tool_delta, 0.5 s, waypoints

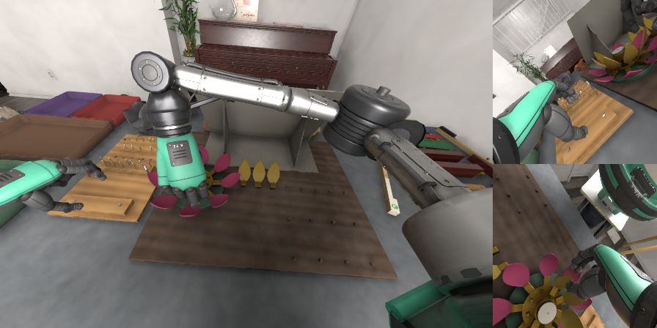R -93 302 224, -10 96 25, 34 27 -90, 22, tips 15 28 124, 24 66 125, 6 66 125, -10 40 66, -21 39 59. L -347 332 226, 15 91 39, -33 42 -84, 58, tips 15 -10 124, 24 -84 125, 6 -83 126, -10 -41 66, -21 -39 60. Base. Camera 428, 4 70 71, 100 -6 0

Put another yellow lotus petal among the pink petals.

R500498485496500500501t500500500i500501500r500500500l500500500 L500500500500500500501t500500500i500499500m500500500r500500500l500499499 B500500500
